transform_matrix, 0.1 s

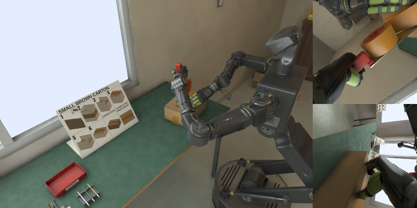R 443 85 115, 72 4 -70, -1 100 5, 94, tips 11 -6 123, 20 102 125, 4 103 125, -12 103 121, -28 102 104. L 562 137 328, 93 -37 -8, 38 92 11, 0, tips 4 -54 105, 19 -33 76, 6 -35 75, -9 -27 73, -19 -29 72. Base. Camera -88 1114 942, 51 -63 -58, -80 -60 -6
right matrix: -0.698 -0.011 0.716 0.443 0.028 0.999 0.043 0.085 -0.715 0.050 -0.697 0.115; gripper: 0.094; thumb: 0.011 -0.006 0.123; index: 0.020 0.102 0.125; middle: 0.004 0.103 0.125; ring: -0.012 0.103 0.121; little: -0.028 0.102 0.104
left matrix: -0.030 0.375 0.926 0.562 0.133 0.920 -0.369 0.137 -0.991 0.112 -0.077 0.328; gripper: 0.000; thumb: 0.004 -0.054 0.105; index: 0.019 -0.033 0.076; middle: 0.006 -0.035 0.075; ring: -0.009 -0.027 0.073; little: -0.019 -0.029 0.072
base: 0.000 0.000 0.000

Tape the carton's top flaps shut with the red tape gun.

right matrix: -0.707 -0.011 0.708 0.445 0.031 0.998 0.046 0.083 -0.707 0.055 -0.705 0.108; gripper: 0.091; thumb: 0.019 -0.005 0.124; index: 0.024 0.102 0.125; middle: 0.004 0.102 0.125
left matrix: -0.021 0.375 0.927 0.563 0.045 0.926 -0.374 0.190 -0.999 0.034 -0.036 0.322; thumb: 0.013 -0.071 0.091; index: 0.019 -0.033 0.073; middle: 0.006 -0.032 0.070; ring: -0.009 -0.028 0.068; little: -0.016 -0.029 0.067
base: 0.000 0.000 0.001
